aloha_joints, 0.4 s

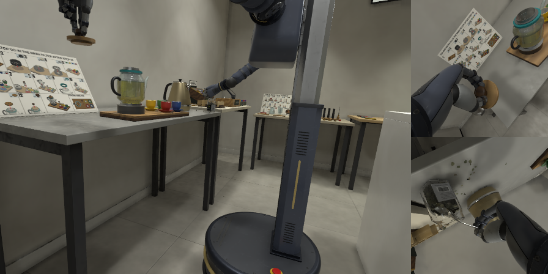R joints 37 87 -80 105 -36 -33 10, 510 -547 931, 74 -67 -5, 52 62 -59, 0, tips 13 42 124, 23 52 124, 6 55 125, -10 43 56, -22 42 51. L joints 53 73 -35 83 91 -73 -23, 550 483 1087, 0 0 -100, -90 43 0, 20, tips 15 -29 124, 23 -63 124, 7 -65 125, -10 -43 56, -22 -41 51. Torso joints 745. Base. Camera -29 1023 931, 31 -93 -19, -94 -33 7
[0.920, 1.275, -0.605, 1.450, 1.587, -1.280, -0.393, 0.21, 0.015, -0.029, 0.124, 0.023, -0.063, 0.124, 0.007, -0.065, 0.125, -0.010, -0.043, 0.056, -0.022, -0.041, 0.051, 0.649, 1.515, -1.390, 1.834, -0.629, -0.582, 0.168, 0.00, 0.013, 0.042, 0.124, 0.023, 0.052, 0.124, 0.006, 0.055, 0.125, -0.010, 0.043, 0.056, -0.022, 0.042, 0.051, 0.745, 0.000, 0.000, 0.000]

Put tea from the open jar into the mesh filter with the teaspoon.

[0.920, 1.275, -0.605, 1.450, 1.587, -1.280, -0.392, 0.05, 0.016, -0.048, 0.118, 0.022, -0.056, 0.122, 0.007, -0.055, 0.121, -0.010, -0.043, 0.055, -0.021, -0.041, 0.051, 0.686, 1.489, -1.391, 1.849, -0.391, -0.610, -0.152, 0.00, 0.017, 0.058, 0.119, 0.022, 0.047, 0.122, 0.006, 0.046, 0.121, -0.010, 0.043, 0.056, -0.021, 0.042, 0.051, 0.745, 0.000, 0.000, 0.000]
